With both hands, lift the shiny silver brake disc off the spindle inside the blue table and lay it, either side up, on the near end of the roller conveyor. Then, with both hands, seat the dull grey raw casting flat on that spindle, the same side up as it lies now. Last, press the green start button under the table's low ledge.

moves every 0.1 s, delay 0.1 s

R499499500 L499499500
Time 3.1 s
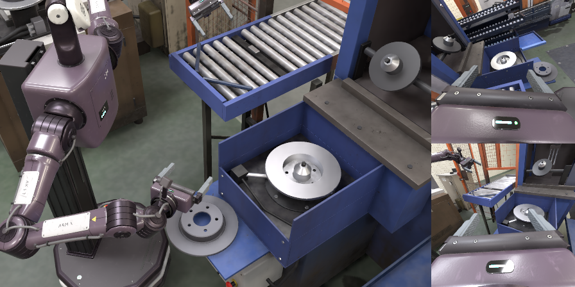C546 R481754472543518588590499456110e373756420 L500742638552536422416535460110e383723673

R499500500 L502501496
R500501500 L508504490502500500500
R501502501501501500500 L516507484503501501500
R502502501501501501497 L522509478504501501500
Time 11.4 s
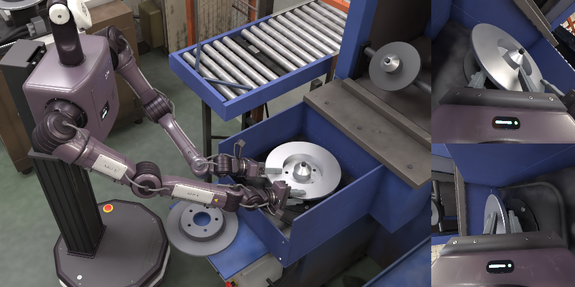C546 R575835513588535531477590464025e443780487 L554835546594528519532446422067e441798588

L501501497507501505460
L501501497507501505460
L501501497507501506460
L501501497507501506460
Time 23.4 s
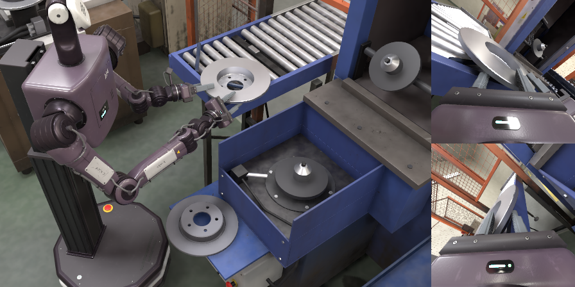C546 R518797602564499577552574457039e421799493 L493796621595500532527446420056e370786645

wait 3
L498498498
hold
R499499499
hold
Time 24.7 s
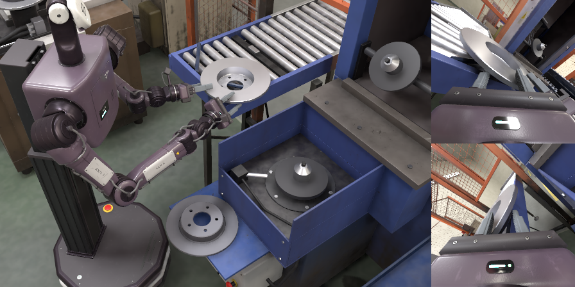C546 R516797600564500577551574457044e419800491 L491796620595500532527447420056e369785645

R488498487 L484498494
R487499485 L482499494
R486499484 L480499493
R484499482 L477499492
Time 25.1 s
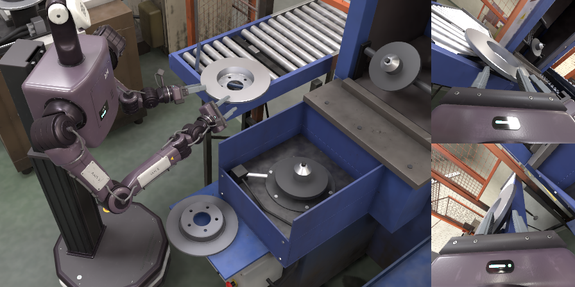C546 R512797595564500577552574457041e415802486 L484796618595500532527447420059e365783644

R484499481 L476499492
R486498484 L480499493
R489498488 L485499495
R494499494 L492499497
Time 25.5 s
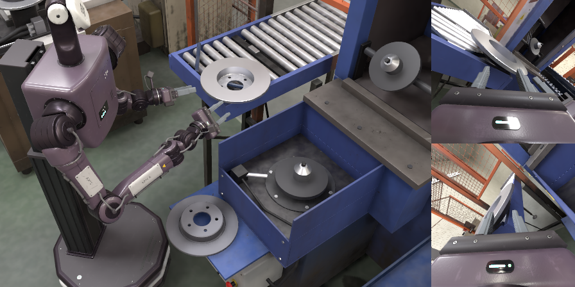C546 R505797587564499577552574457041e410803478 L475796615595500532527447420059e359778643

hold
hold
hold
hold
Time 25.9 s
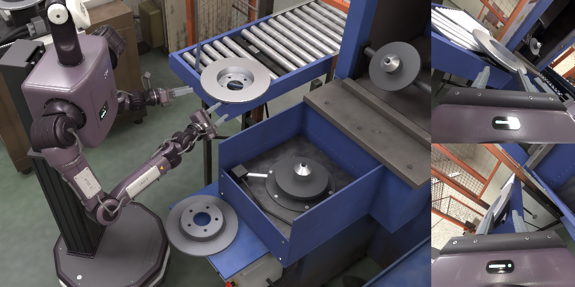C546 R504797586564499577552574457041e408804476 L473796614595500532527447420059e358777643

R499499498
R499499498
hold
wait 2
R498496499e498498502 L498496500e502497502
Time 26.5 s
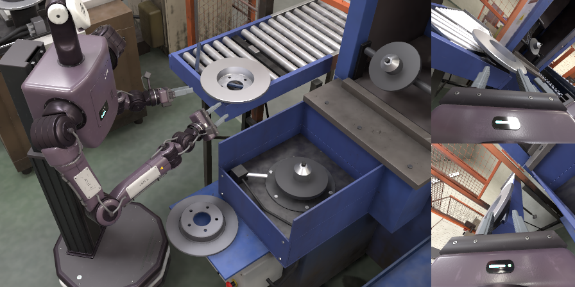C546 R504797585564499577552574457041e408804476 L473796614595500532527447420059e358777643

R498491499e498493502 L498492500e502492502
R499486499e499487501 L499487499e501487501
R499482499e500482501 L499482499e501483500
R499478499e501479500 L499477499e500480500
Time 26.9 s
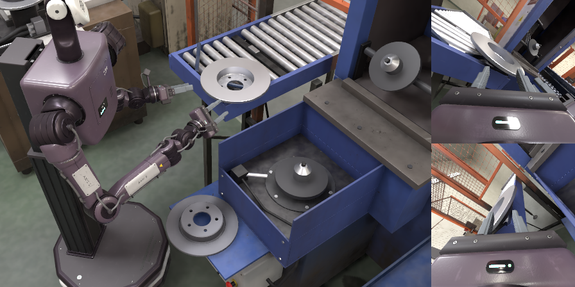C546 R504792585564499577552574457041e408801477 L473792614595500532527447420059e358774644

R499474499e502479500 L499474499e500478501
R499475499e501479500 L499475500e500479501
R499476499e501479500 L499476500e500479500
R499478500e501479500 L499478499e500479500
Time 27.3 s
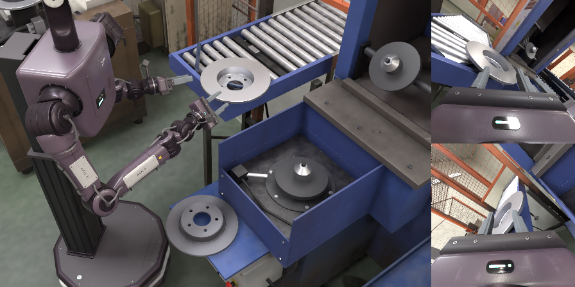C546 R504781585564499577552574457041e408791476 L473781614595500532527447420059e358764644

R499479499e500479500 L498479499e500480500
R499478499e500480500 L498479499e500480500
R498479499e500480500 L499480499e500481500
R498479499e500480500 L499479499e500481500
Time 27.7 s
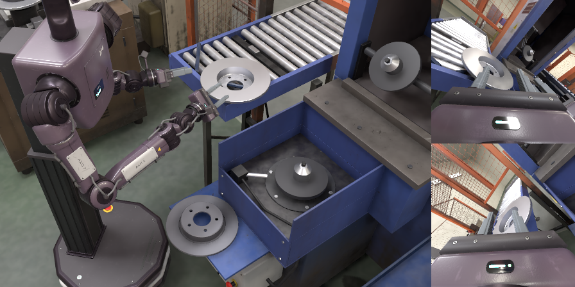C546 R504772585564499577552574457041e408782476 L473771614595500532527447420059e358755644

R499479499e501480500 L499478499e500480500
R499480499e501480500 L499480499e500480500
R499480499e500480501 L499481499e500480500
R499478499e500480501 L499478499e500480500
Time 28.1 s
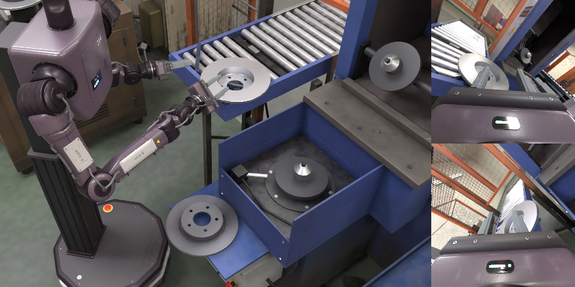C546 R504764585564499577552574457041e408773476 L473764614595500532527447420059e358746644

R499478500e501480500 L499478499e500480500
R498479500e501480500 L498479499e500480500
R498480499e500480500 L498480499e500480500
R499480499e500480500 L499480499e501480500
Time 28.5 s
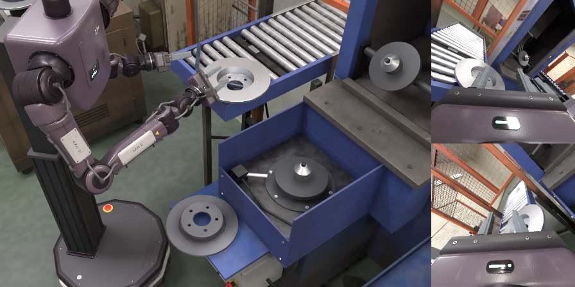C546 R504755586564499577552574457041e408764477 L473754614595500532527447420059e358737644

R499480499e500480500 L499480499e501480500
R499481499e500480500 L499481500e500480500
R499485499e499480500 L499485499e500481499
R498491499e499487500 L498490499e501488499
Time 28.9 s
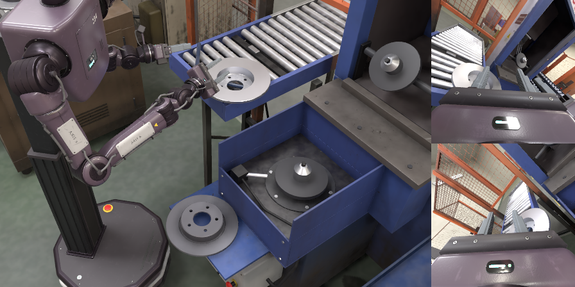C546 R504746585564499577552574457041e408755477 L473745614595500532527447420059e358728644

R498496499 Le500496500
hold
hold
hold
R498498498 L506504501500502502494
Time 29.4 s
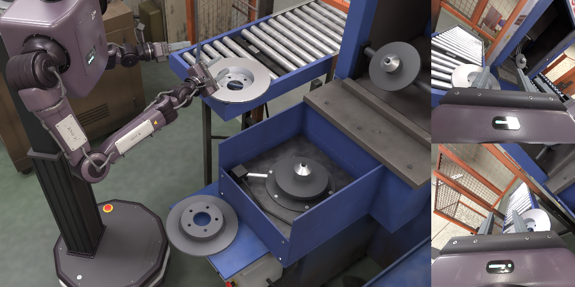C546 R504744585564499577552574457041e408751477 L473744614595500532527447420059e358725644

L513511503499504504483
L520519506498505507500
R499499499 L525525510498505511471
L529529512499504514500
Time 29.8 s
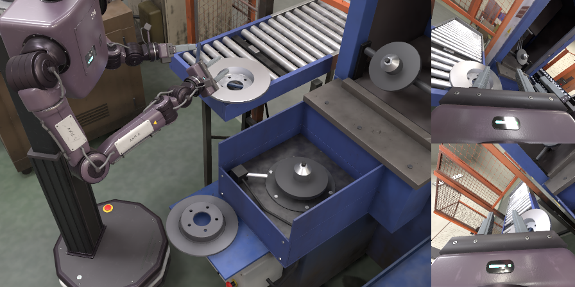C546 R504744585564499577552574457041e408751476 L479749616596507527527447420050e362725648

L530530512499503516485
R498499498 L528529511500501517500
R497499497 L525527509500500518491
R496499496 L524524507501499518500
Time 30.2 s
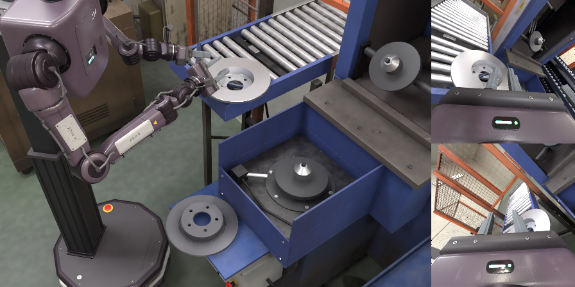C546 R504744585564499577552574457041e407751476 L492763622593529523535453419020e373726654

R496499496 L523522506501498518495
R496499496 L521520505501497518500
R496499496 L519518504502497517495
R496499497 L518517502503497517500
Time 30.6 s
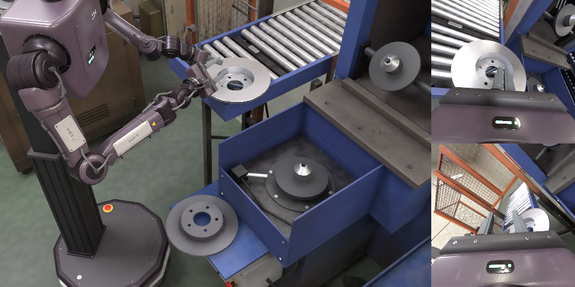C546 R503744584564499577552574457041e406751475 L504773625581553526549466420003e384732654

R497498497 L517515501503496517500
R498498499 L515514501503495516500
R500499501 L513515501503495516500
R503499505 L510515503504494516500
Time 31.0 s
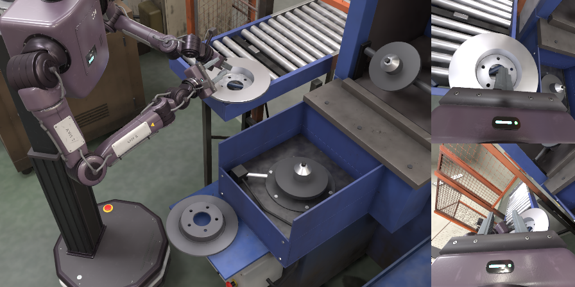C546 R502744583564499577552574457041e406751474 L512781627563570534561483422000e398739649

R505499507 L507515505504494514500
R503499505 L504516509503497508500
L500517510
L498517510
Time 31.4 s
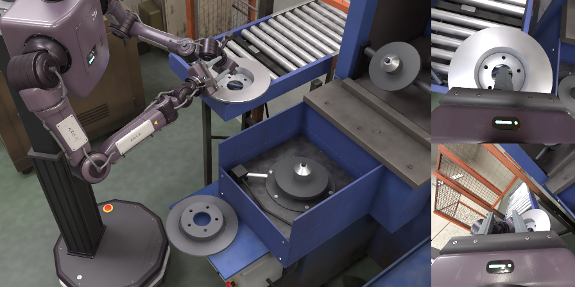C546 R505744585564499577552574457041e408751476 L516789630545579542568500427000e409743644

L498516511
L499514512
L500512512
L500509513e496505492
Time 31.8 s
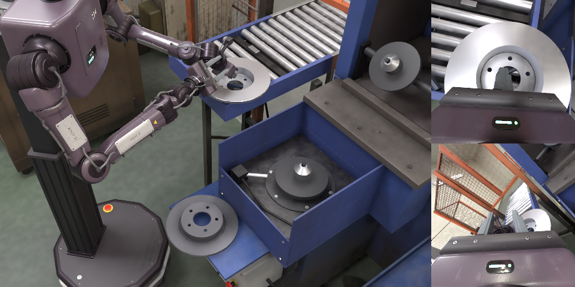C546 R504744585564499577552574457041e408751476 L516796635545579542568500427000e407745642

L500507513
L499504512
L498501511
L499499508
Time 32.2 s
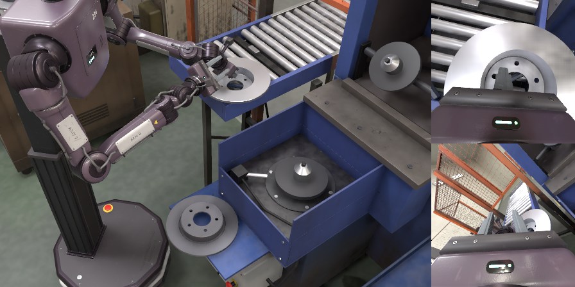C546 R504744586564499577552574457041e408751476 L516800641545579542568500427000e404746640

L500499505
L499499503
hold
hold
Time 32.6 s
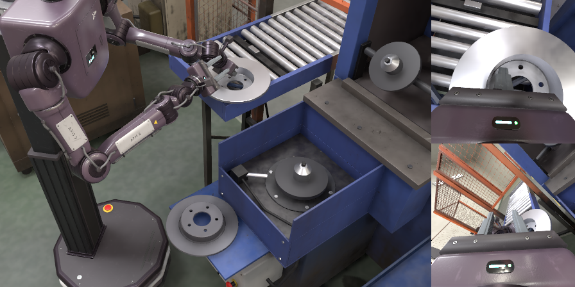C546 R504744586564499577552574457041e408751476 L516800644545579542568500427000e403746639

hold
L499499502
L499499506
L499499511
L500500515500499500500
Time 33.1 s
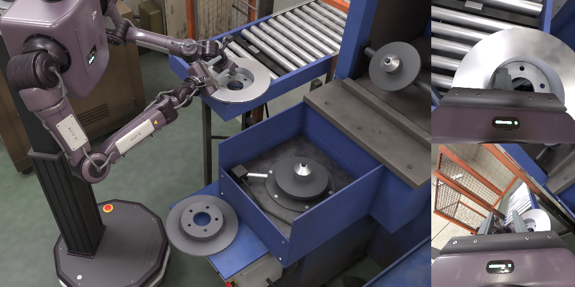C546 R504744585564499577552574457041e408751476 L516800645545579542568500426000e403747639

L500502521
L500505527
L499508529
R499500504 L499510527
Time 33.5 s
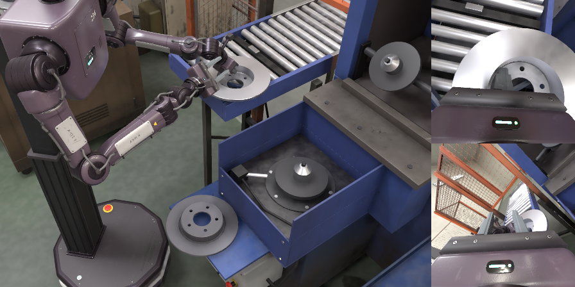C546 R504744584564499577552574457041e408751476 L517801649546579541567500426000e402747637

L498504530e502501499
L498500527
R497499499 L498502517
L498501516
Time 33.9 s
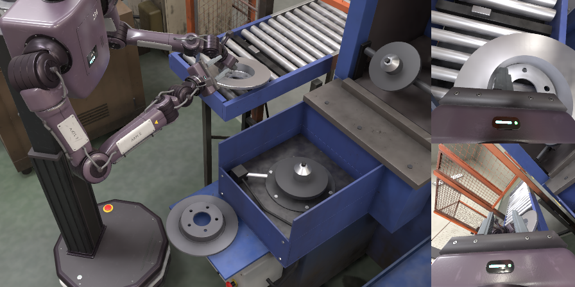C546 R504744586564499577552574457041e408751477 L517804658545579541568499426000e402748636

R500499497 L497501517
R499499500 L497501519
L497501522
L496500522
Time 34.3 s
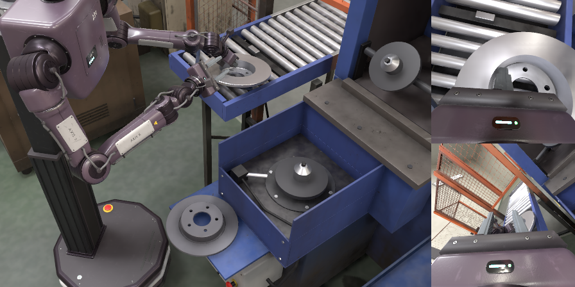C546 R504744585564499577552574457041e408751476 L518804664546579541567499426000e403748637

R498499500 L496500521
R498499499 L496499520
L497499522
L498499521e506499500
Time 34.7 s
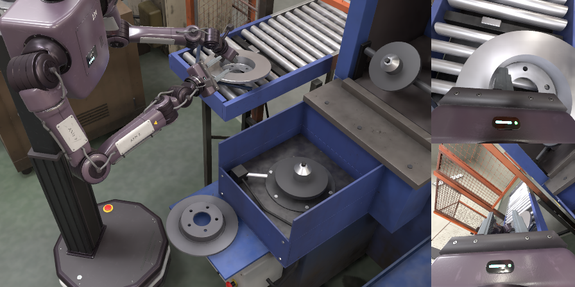C546 R504744585564499577552574457041e408751476 L518805672546579541567499426000e404748638

L497500520
L495500523
L494500525
L491500528
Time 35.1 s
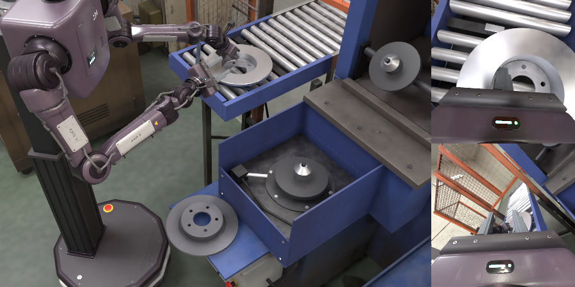C546 R505744585564499577552574457041e408751476 L520805678547579540566499425000e406747638

L491500529
L491500528
L492500525
L492499522
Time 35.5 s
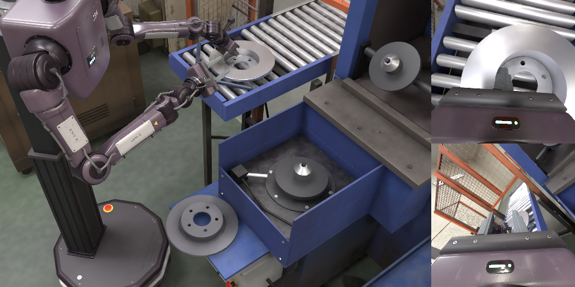C546 R504744585564499577552574457041e407751476 L520805685547579540566498425000e407746639

L493498518
L493497512
L493495506
L493491499e498502498
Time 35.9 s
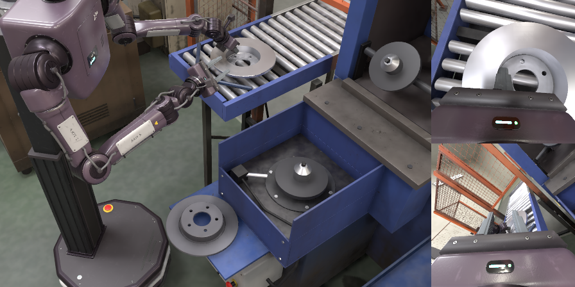C546 R504744585564499577552574457041e407751476 L519805689546579540567499426000e408746640

L494487494
R497498498 L497482490
R498498496 L499478485
L500482480
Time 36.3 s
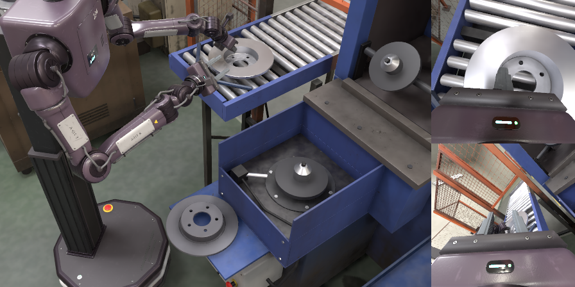C546 R504744586564499577552574457041e408751476 L517801688545579542568500427000e406746640

L501482480
L500482480
L498481479
L497481478
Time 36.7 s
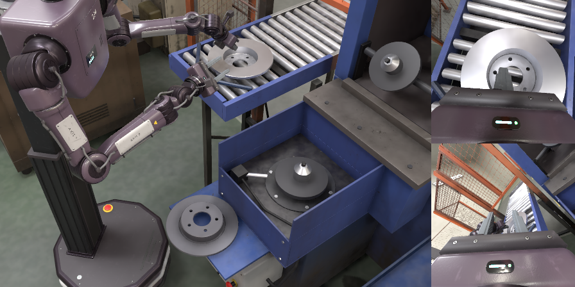C546 R504744585564499576552574457041e408751476 L518794680545579542568500427000e404747638

L496484481
L497488486
L499494492
hold
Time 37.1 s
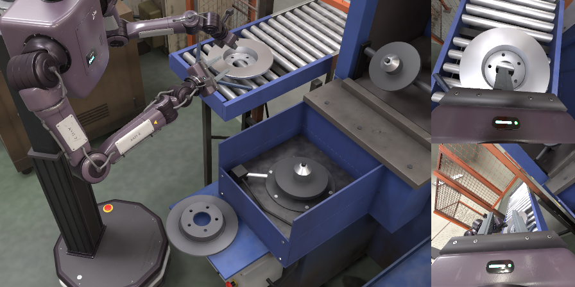C546 R504744585564499577552574457041e408751476 L517786671545579542568500427000e402747638

hold
hold
R498499498 L496501491499501500500e499502495
R498500497 L493504482499501500514e496503493
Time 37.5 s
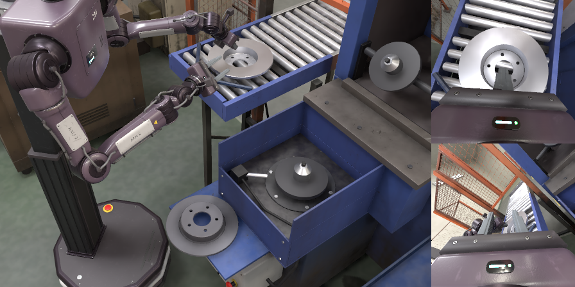C546 R504744586564499577552574457041e408751476 L517786670545579542568500427000e402747638

R497500496500501501500 L491507473498502501506e493503494
R497500496501501501504 L489509466497503501507e491503494
R497501496501501501500 L486510459496503501500
R496503494500502502500 L483511453495503501509
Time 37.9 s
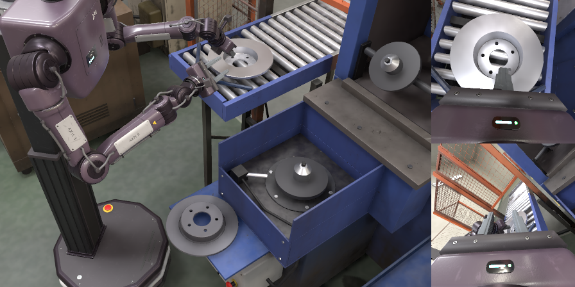C546 R504744585565500576551575457041e407751476 L514790659545581538566498425000e398749635

R495504492500502502500 L481511451494503501500
R495505491501502501500 L479509451494503501500
R495507490501502502500 L478508451494503501500e485501491
R494510488501502503500 L478507452493503501506
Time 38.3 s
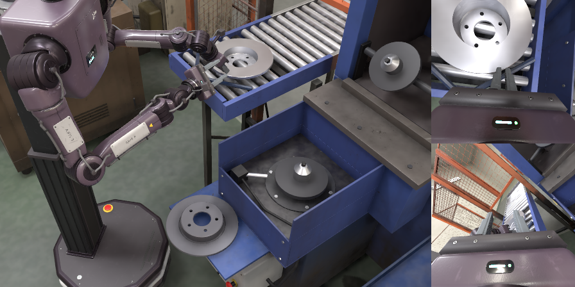C546 R502746582567501575548576456045e404752474 L507794641546584530563494423008e391749632

R494513485501503503503 L476505452493502501500
R493517482501504503500 L475504452492502500506
R490523477502504504500 L475504454492503500500
R488530472502505505500 L474504456492502500506
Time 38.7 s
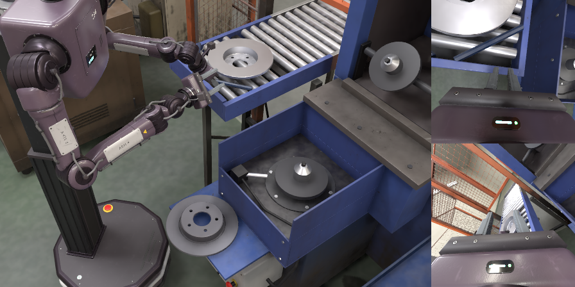C546 R500753575570503571542579455045e398753471 L496797617546587518560484421020e383748630

R488534468502506505504 L476503461493502499500e487495501
R487536467503506505500 L480504468494502499505
R487538466503506506500 L484506474495502499500
R487538466502505506500 L487507480497501499505
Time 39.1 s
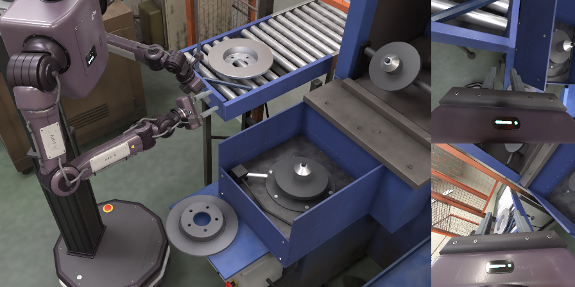C546 R495768562575507565531584455049e387752465 L486799599547588507557475422031e378746632

R487538467502505506500 L489509485498501499500
R487538467502506506500 L490510488498501499505
R486538467502506506500 L491510490499501499500
R485538467502506505500e483497498 L491511491499501499505
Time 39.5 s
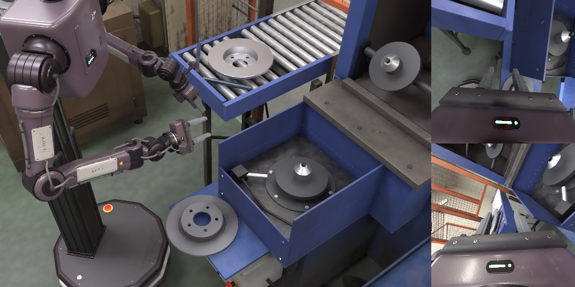C546 R490785547580512559519588456049e379750460 L482803592548587502555471422041e377744635

R486538466502506505500e484498500 L492512491499501499500
R485538466502506506505 L492513492500501499505
R485537467502506506500 L492513492
R485537467503506506503 L491514491499500499506
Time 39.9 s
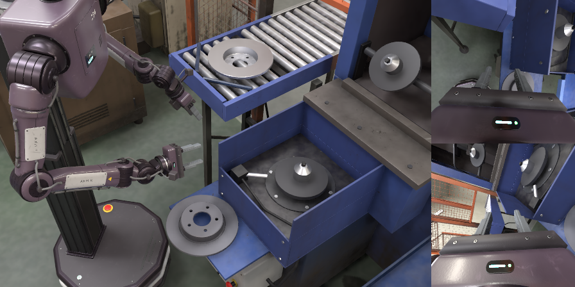C546 R483802531584518552507590458049e372749459 L478809588550587501554470421051e378743637

R484537467503506507500 L490515490e498502495
R483536466502507507500 L488517490499500499506e498503493
R482537466502507507500 L487517487e499503493
R482536467503507507500 L486518484498501500507
